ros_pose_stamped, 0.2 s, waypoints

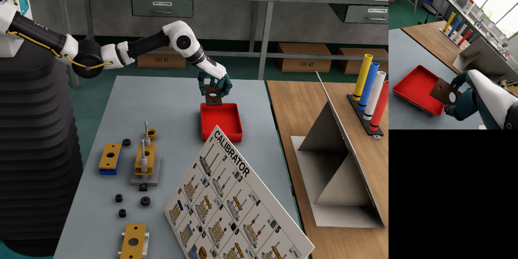R 676 -159 977, 0 0 -100, 100 -5 0, 45, tips 15 17 124, 23 77 125, 6 77 125, -10 42 56, -22 41 51. Base. Camera 498 -1347 1683, 8 81 -58, 100 -8 3
pose: {position: {x: 0.6757, y: -0.1591, z: 0.9772}, orientation: {x: -0.725, y: -0.689, z: 0.001, w: 0.001}}
gripper: {position: 0.0455}
thumb: {thumb_x: 0.0146, thumb_y: 0.0169, thumb_z: 0.1243}
index: {index_x: 0.0234, index_y: 0.0772, index_z: 0.1254}
middle: {middle_x: 0.0062, middle_y: 0.0775, middle_z: 0.1251}
ring: {ring_x: -0.0099, ring_y: 0.0421, ring_z: 0.0562}
little: {little_x: -0.0217, little_y: 0.0413, little_z: 0.0509}
base: {forward: 0.0000, left: 0.0000, turn_left: 0.000}

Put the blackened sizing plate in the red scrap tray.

pose: {position: {x: 0.7045, y: -0.1387, z: 0.9718}, orientation: {x: -0.726, y: -0.688, z: -0.002, w: -0.001}}
gripper: {position: 0.0306}
thumb: {thumb_x: 0.0190, thumb_y: 0.0588, thumb_z: 0.1100}
index: {index_x: 0.0215, index_y: 0.0550, index_z: 0.1204}
middle: {middle_x: 0.0051, middle_y: 0.0561, middle_z: 0.1182}
ring: {ring_x: -0.0101, ring_y: 0.0414, ring_z: 0.0565}
little: {little_x: -0.0213, little_y: 0.0413, little_z: 0.0509}
